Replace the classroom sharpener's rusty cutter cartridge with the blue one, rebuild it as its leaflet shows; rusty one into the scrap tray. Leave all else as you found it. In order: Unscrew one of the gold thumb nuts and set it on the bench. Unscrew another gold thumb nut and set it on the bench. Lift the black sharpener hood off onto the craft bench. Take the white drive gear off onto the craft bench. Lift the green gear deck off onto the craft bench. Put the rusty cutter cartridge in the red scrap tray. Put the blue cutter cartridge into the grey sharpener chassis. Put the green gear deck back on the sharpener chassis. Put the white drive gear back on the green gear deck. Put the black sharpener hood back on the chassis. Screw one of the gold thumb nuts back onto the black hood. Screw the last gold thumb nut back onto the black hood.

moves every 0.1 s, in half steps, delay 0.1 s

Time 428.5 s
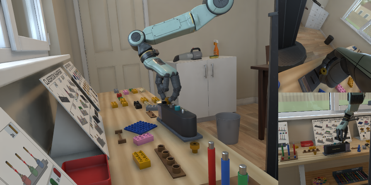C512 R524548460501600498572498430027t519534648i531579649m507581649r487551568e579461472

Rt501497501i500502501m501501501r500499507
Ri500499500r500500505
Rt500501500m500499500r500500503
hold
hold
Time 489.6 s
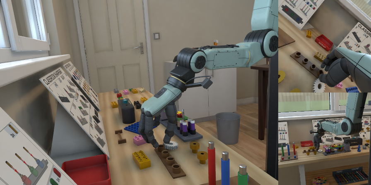C512 R509567401495600499405495468019t520537648i531575650m508574649r487549579e614504457

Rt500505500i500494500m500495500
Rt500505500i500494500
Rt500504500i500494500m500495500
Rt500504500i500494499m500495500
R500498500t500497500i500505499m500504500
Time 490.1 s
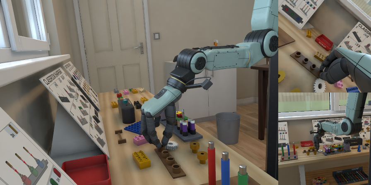C512 R509567401495600499405495468004t520544649i531566650m508567650r487549579e614504457

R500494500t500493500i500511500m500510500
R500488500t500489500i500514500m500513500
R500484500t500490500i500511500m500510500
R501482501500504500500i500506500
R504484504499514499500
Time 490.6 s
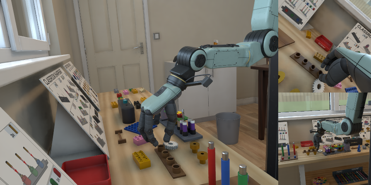C512 R509565401495600499405495468025t520535649i531578650m508579650r487549579e614504457

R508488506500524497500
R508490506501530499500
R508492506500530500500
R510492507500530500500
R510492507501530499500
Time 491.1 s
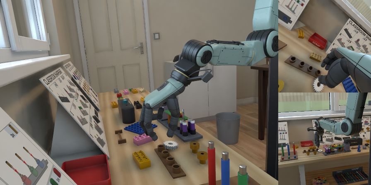C512 R511562403495600500401495490030t520532649i531580650m508581650r487549579e615504456

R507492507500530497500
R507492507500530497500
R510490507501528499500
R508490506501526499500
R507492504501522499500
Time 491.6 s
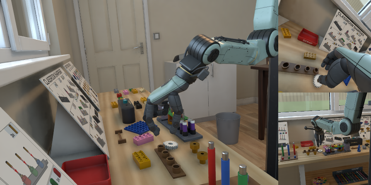C512 R513559405497600501402497519030t520532649i531580650m508581650r487549579e615504454

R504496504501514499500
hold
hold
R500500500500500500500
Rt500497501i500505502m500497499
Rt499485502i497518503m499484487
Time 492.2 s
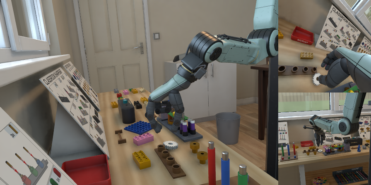C512 R514558406498600502405497530030t520532649i531580650m508581650r487549579e614504452

Rt499470502i496532502m499475468
Rt500464499i493534498m500476455
Rt501472496i493524495m501492460
Ri493511496m501498479
Rm500499492
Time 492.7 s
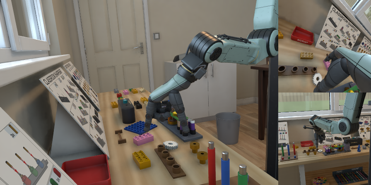C512 R514558406498600502405497530074t519493649i524620651m508552601r487549579e614504452

Rm500499495
hold
R500500500500502500500t500507501i500498500
R500502500500506500500t500510501i500494500
R503506500500512500500t500512501i500493500
